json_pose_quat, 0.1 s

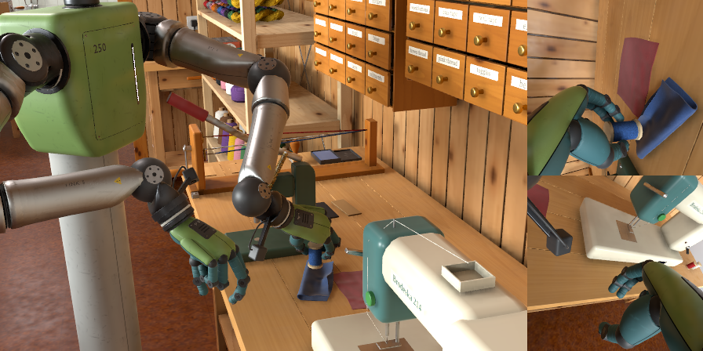R 470 -266 125, 1 1 -100, 100 0 1, 44, tips 15 17 124, 24 76 125, 6 76 125, -10 40 66, -21 39 59. L 538 32 71, -14 62 -77, -97 -22 0, 24, tips 15 -27 124, 24 -66 126, 6 -65 125, -10 -42 56, -22 -42 51. Camera 941 -1114 663, -39 86 -33, 92 39 -4
{"right": {"position": [0.470, -0.266, 0.125], "rotation": [0.000, -0.707, -0.707, -0.005], "gripper": 0.044, "thumb": [0.015, 0.017, 0.124], "index": [0.024, 0.076, 0.125], "middle": [0.006, 0.076, 0.125], "ring": [-0.010, 0.040, 0.066], "little": [-0.021, 0.039, 0.059]}, "left": {"position": [0.538, 0.032, 0.071], "rotation": [0.210, -0.736, 0.586, 0.264], "gripper": 0.024, "thumb": [0.015, -0.027, 0.124], "index": [0.024, -0.066, 0.126], "middle": [0.006, -0.065, 0.125], "ring": [-0.010, -0.042, 0.056], "little": [-0.022, -0.042, 0.051]}}

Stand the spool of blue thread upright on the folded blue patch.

{"right": {"ring": [-0.010, 0.041, 0.066], "little": [-0.021, 0.040, 0.059]}, "left": {"position": [0.538, 0.032, 0.068], "gripper": 0.009, "thumb": [0.017, -0.044, 0.119], "index": [0.022, -0.055, 0.123], "middle": [0.006, -0.057, 0.122], "little": [-0.021, -0.042, 0.051]}}
